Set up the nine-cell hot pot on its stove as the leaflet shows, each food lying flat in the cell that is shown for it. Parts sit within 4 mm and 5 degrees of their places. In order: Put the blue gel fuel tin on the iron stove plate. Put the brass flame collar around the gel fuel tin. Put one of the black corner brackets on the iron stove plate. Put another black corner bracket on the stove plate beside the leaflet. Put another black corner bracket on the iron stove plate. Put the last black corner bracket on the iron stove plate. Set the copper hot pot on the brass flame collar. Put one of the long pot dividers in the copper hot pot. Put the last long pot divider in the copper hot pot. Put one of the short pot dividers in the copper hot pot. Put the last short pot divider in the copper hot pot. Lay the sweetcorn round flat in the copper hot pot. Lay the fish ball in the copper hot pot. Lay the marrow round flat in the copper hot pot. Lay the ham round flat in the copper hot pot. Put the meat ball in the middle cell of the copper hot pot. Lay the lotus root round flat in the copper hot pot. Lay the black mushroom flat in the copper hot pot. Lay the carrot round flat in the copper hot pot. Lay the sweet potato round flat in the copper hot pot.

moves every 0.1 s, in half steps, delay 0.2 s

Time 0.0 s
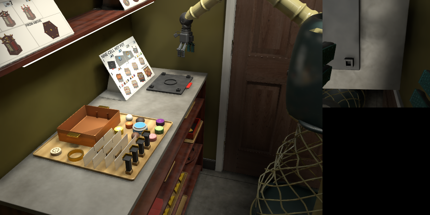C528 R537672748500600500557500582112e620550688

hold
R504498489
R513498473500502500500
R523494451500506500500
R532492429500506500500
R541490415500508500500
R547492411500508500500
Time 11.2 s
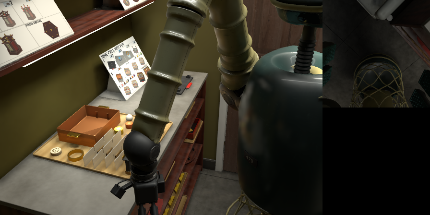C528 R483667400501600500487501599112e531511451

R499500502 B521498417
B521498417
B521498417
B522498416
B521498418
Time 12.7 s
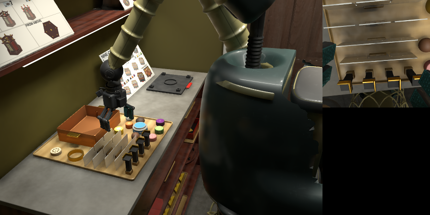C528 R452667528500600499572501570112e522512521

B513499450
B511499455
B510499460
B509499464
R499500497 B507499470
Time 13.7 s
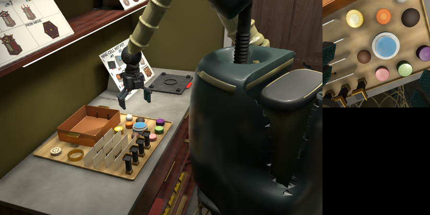C528 R466667564500600499588501548112e532512539

hold
R501500498
hold
hold
hold
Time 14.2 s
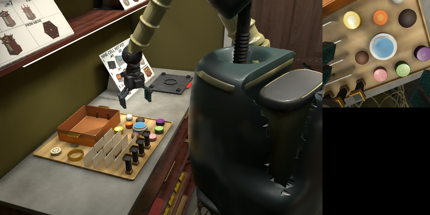C528 R466667565500600499588500547112e532512539

hold
B500500497
B500500488
B500500480
B500500483
hold
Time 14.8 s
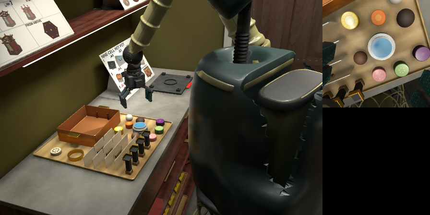C528 R468667566500600499589500546112e533512540

hold
hold
hold
hold
hold
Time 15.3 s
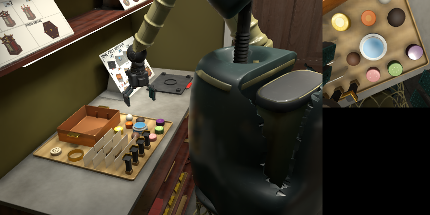C528 R471667569500600499590500543112e536512541

hold
hold
R500504500e500502511
R501512498501500498500e500506528
R499522497e500512545
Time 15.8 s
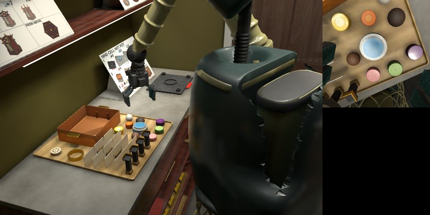C528 R471667569500600499590500543112e536512541

R496526499501502498500e499516558
R496528499e498520566
R493526497500502500500e500520566
R491524496499502502500e500520560
R492518499501502503500e502518546
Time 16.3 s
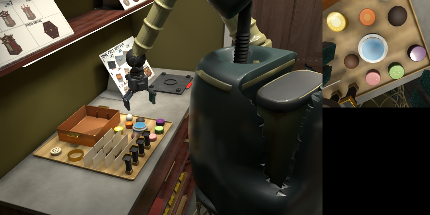C528 R470672569502600500591499542112e535515553

R496512499501502503500e502512529
hold
hold
hold
R498492499
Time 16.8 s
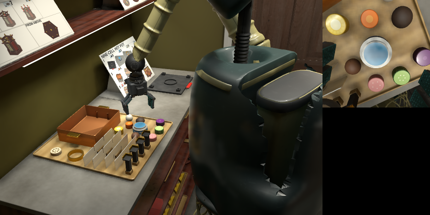C528 R469677569500600500591500541112e535519564

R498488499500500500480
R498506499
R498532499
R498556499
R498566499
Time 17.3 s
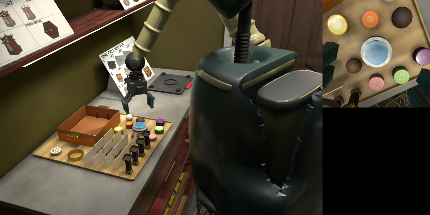C528 R469676568500600500591500541098e535519564

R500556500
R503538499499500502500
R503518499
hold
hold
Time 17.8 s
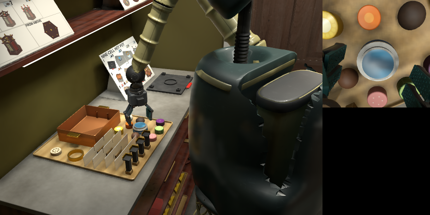C528 R468691568500600500591500541092e524527565

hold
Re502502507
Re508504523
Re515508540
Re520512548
